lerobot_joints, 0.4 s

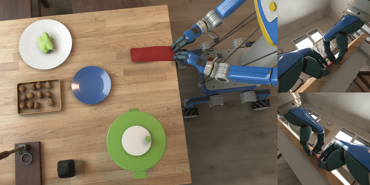R joints -19 6 -32 72 2 34 -6, 385 -17 756, 70 32 -64, 58 28 77, 8, tips 15 35 125, 22 58 127, 4 58 126. L joints -20 6 -28 72 -5 34 1, 385 32 755, 69 -33 -64, -58 28 -77, 10, tips 15 -36 124, 21 -63 125, 4 -60 127. Torso joints 749. Base. Camera 618 473 2160, -2 -21 -98, -99 11 0
{"right_j1.pos": -18.6, "right_j2.pos": 6.0, "right_j3.pos": -31.5, "right_j4.pos": 71.5, "right_j5.pos": 2.2, "right_j6.pos": 34.5, "right_j7.pos": -5.7, "right_grip.pos": 8, "right_thumb_x.pos": 15.1, "right_thumb_y.pos": 35.2, "right_thumb_z.pos": 124.6, "right_index_x.pos": 21.5, "right_index_y.pos": 58.5, "right_index_z.pos": 126.5, "right_middle_x.pos": 3.7, "right_middle_y.pos": 58.2, "right_middle_z.pos": 126.3, "left_j1.pos": -20.0, "left_j2.pos": 5.6, "left_j3.pos": -27.9, "left_j4.pos": 72.5, "left_j5.pos": -4.9, "left_j6.pos": 34.3, "left_j7.pos": 0.5, "left_grip.pos": 11, "left_thumb_x.pos": 15.3, "left_thumb_y.pos": -36.2, "left_thumb_z.pos": 124.3, "left_index_x.pos": 21.3, "left_index_y.pos": -63.3, "left_index_z.pos": 125.3, "left_middle_x.pos": 3.6, "left_middle_y.pos": -59.9, "left_middle_z.pos": 126.6, "t1.pos": 748.6, "forward.pos": 0.0, "left.pos": 0.0, "turn_left.pos": 0.0}

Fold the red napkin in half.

{"right_j1.pos": -19.2, "right_j2.pos": 6.2, "right_j3.pos": -31.6, "right_j4.pos": 73.0, "right_j5.pos": 2.2, "right_j6.pos": 33.4, "right_j7.pos": -5.7, "right_grip.pos": 0, "right_thumb_x.pos": 15.9, "right_thumb_y.pos": 46.6, "right_thumb_z.pos": 121.4, "right_index_x.pos": 20.3, "right_index_y.pos": 45.9, "right_index_z.pos": 123.4, "right_middle_x.pos": 4.5, "right_middle_y.pos": 50.4, "right_middle_z.pos": 123.9, "left_j1.pos": -20.7, "left_j2.pos": 5.9, "left_j3.pos": -28.1, "left_j4.pos": 73.9, "left_j5.pos": -5.0, "left_j6.pos": 33.5, "left_j7.pos": 0.6, "left_grip.pos": 2, "left_thumb_x.pos": 15.4, "left_thumb_y.pos": -44.2, "left_thumb_z.pos": 124.3, "left_index_x.pos": 21.2, "left_index_y.pos": -63.2, "left_index_z.pos": 125.3, "left_middle_x.pos": 3.7, "left_middle_y.pos": -57.1, "left_middle_z.pos": 125.5, "t1.pos": 748.5, "forward.pos": 0.0, "left.pos": -0.1, "turn_left.pos": 0.0}
